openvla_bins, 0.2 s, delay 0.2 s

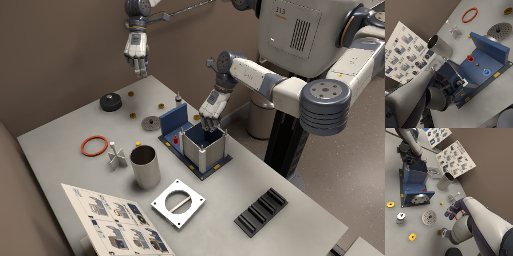R -182 -216 1035, 4 70 71, -10 71 -69, 28, tips 15 25 124, 23 69 125, 6 68 125, -10 41 66, -21 39 59. L 77 -10 938, 26 69 68, 80 -54 25, 5, tips 16 -37 124, 22 -58 123, 5 -56 121, -10 -40 66, -21 -39 59. Base. Camera 1678, -3 -70 -71

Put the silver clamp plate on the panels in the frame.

128 128 128 128 128 128 76 128 128 128 128 128 128 128 128 128 128 128 128 128 128 128 128 128 128 128 128 128 41 128 128 128 129 126 129 128 126 130 128 128 128 128 128 128 128 128 128
